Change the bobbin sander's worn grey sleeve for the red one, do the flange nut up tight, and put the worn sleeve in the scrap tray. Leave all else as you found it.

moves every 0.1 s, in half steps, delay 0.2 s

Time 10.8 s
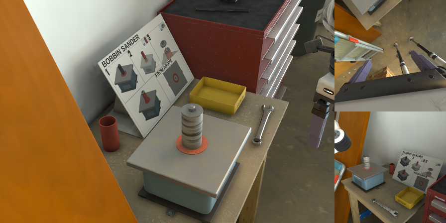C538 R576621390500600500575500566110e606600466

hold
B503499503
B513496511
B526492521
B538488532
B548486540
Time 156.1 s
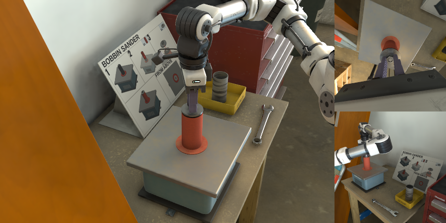C538 R512650448500600499500501600018e575607511

R501500503501614498500e508476494
R499500502500614500500e503492497
R499500502500614500500e501494498
R500500500500614500500e497504501
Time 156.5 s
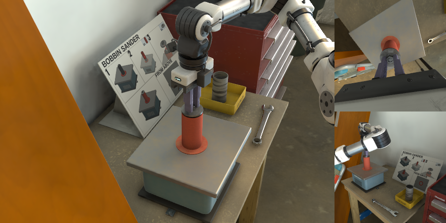C538 R512650448500600500572500569018e578600510

R500500500500614500500e500502500
R500500500500614500500e497504501
R499500502500612500500e503494499
R499500502500612500500e500498500
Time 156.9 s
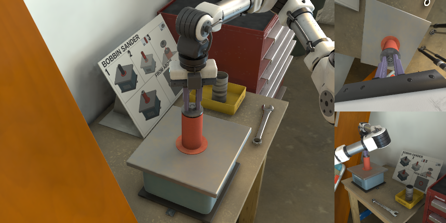C538 R512650448500600500600500495018e578600510

R500500500500612500500e500504500
R500500500500612500500e502500501
R500500500500612500500e502498501
R499500502500612500500e503494499
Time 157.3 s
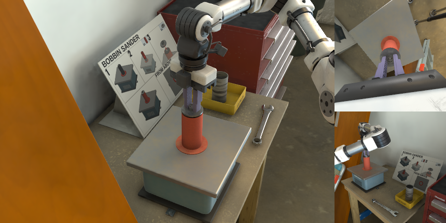C538 R512650448500600500566500425018e578600509

R499500502500612500500e499504502
R499500502500614500500e499502502
R500500500500612500500e499504502
R499500502500612500500e504496499
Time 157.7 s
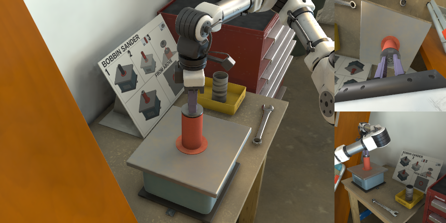C538 R512650448500600500492500400018e578599509

R499500502500612500500e502500501
R499500502500614500500e501504503
R499500502500612500500e502500501
R499500502500612500500e502498501
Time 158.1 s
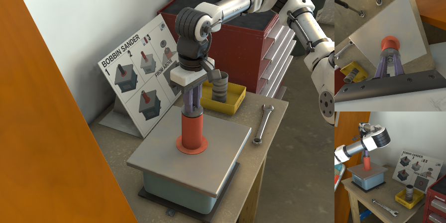C538 R512650448500600500422500437018e578599509

R499500502500606500500e504496501
R499500502500568500500
R501500503500526500500
hold
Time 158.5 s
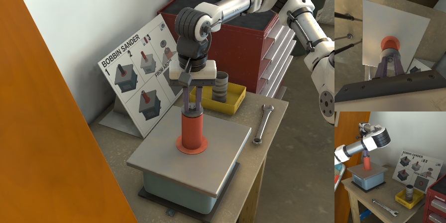C538 R512650448500600500401500511018e578599509

hold
R501500503500500500515
hold
hold
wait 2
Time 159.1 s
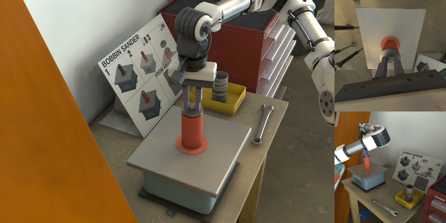C538 R512650448500600500403500523018e578598509

hold
R499500497500492500500
R501498498500456500500
R500498500500414500500e484544512
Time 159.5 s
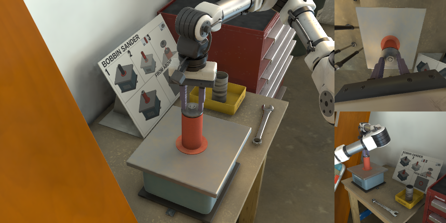C538 R512650448500600500403500523033e579598509

R500500500499392502500
R498502499500388500500
R500500500500388500500e491518503
R500500500500388500500
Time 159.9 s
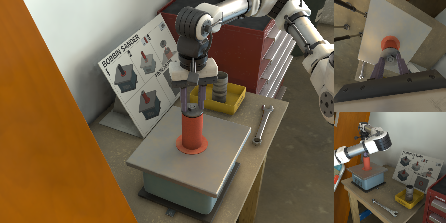C538 R512650448500600500404500472033e576605511

R500500500500388500500e502496501
R500502500500388500500
R500500500500388500500e503492499
R501500498500388500500e500502500
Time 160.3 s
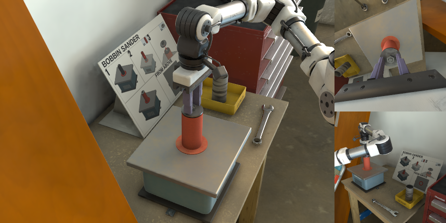C538 R512650448500600500453500412033e574609512

R500498500499388502500e504492499
R500500500500388500500e497506501
R499500502500388500500e502494501
R500502500500388500500e497508501
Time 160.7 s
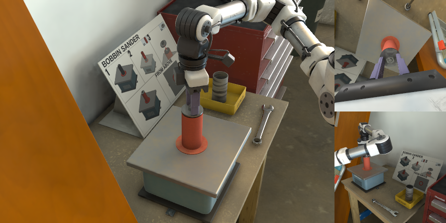C538 R512650448500600500532500405033e574609511

R499500502500388500500e504496499
R500500500500388500500e497506501
R499498502500388500500e502494501
R500500500500388500500e502496501
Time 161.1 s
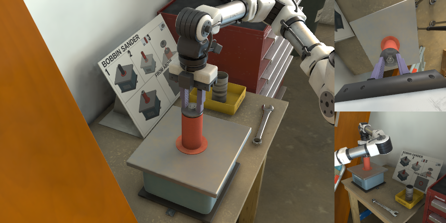C538 R512650448500600500590500457033e574609511

R500502500500388500500e505492497
R500500500500388500500e500502500
R500498500500388500500e502498501
R500500500500388500500e497504501
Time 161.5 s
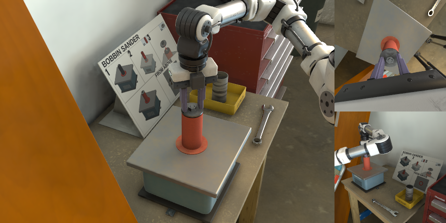C538 R512650448500600500594500535033e574608511

R500500500500388500500e500498500
R500500500500388500500e498502499
R500500500500390500500e501498498
R500502500500396500500
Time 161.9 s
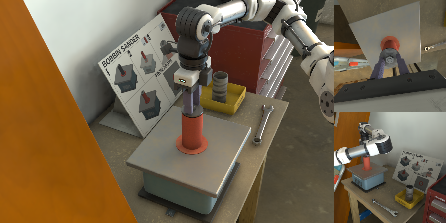C538 R512650448500600500539500592033e574608512

R500500500500432500500e493512502
hold
hold
R500502500500500500467
